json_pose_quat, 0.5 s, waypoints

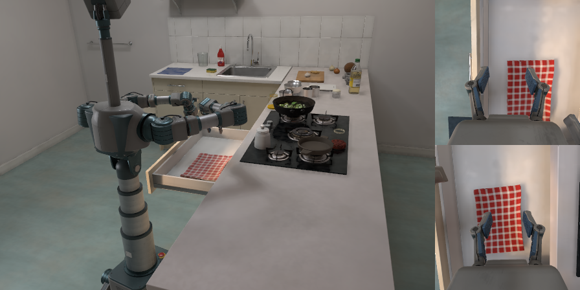R 583 -152 993, 49 9 -87, 18 -98 0, 60. L 640 26 986, 47 8 -88, 18 -98 0, 70. Base. Camera -1075 -1161 1792, 78 47 -42, 50 -87 -4
{"right": {"position": [0.583, -0.152, 0.993], "rotation": [0.021, -0.962, -0.087, -0.257], "gripper": 0.060}, "left": {"position": [0.640, 0.026, 0.986], "rotation": [0.021, -0.965, -0.090, -0.243], "gripper": 0.070}, "base": [0.000, 0.000, 0.000]}

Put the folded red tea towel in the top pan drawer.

{"done": true}
